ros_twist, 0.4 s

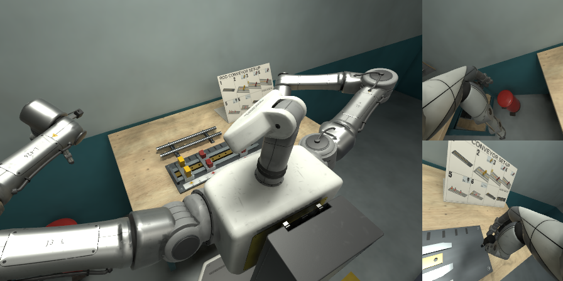R 506 -412 155, 1 0 -100, 78 -63 0, 13, tips 16 35 134, 26 66 136, 6 63 134, -11 45 61. L 526 512 299, 0 0 -100, -82 -57 0, 104, tips 9 10 133, 25 -112 135, 7 -113 135, -11 -113 131. Base. Camera -172 264 815, 67 -33 -66, -44 -90 -1

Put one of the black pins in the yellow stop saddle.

right_twist: {linear: {x: -0.012, y: 0.245, z: -0.003}, angular: {x: -0.01, y: 0.01, z: -0.41}}
right_gripper: {position: 0.000}
right_thumb: {thumb_x: -0.002, thumb_y: 0.001, thumb_z: 0.000}
right_index: {index_x: 0.000, index_y: 0.000, index_z: 0.000}
right_middle: {middle_x: 0.000, middle_y: 0.000, middle_z: 0.000}
right_ring: {ring_x: 0.000, ring_y: 0.003, ring_z: -0.001}
left_twist: {linear: {x: 0.000, y: 0.001, z: 0.000}, angular: {x: 0.00, y: 0.00, z: 0.00}}
left_gripper: {position: 0.104}
left_thumb: {thumb_x: 0.000, thumb_y: 0.000, thumb_z: 0.000}
left_index: {index_x: 0.000, index_y: 0.000, index_z: 0.000}
left_middle: {middle_x: 0.000, middle_y: 0.000, middle_z: 0.000}
left_ring: {ring_x: 0.000, ring_y: 0.000, ring_z: 0.000}
cmd_vel: {linear: {x: 0.000, y: 0.000}, angular: {z: 0.000}}
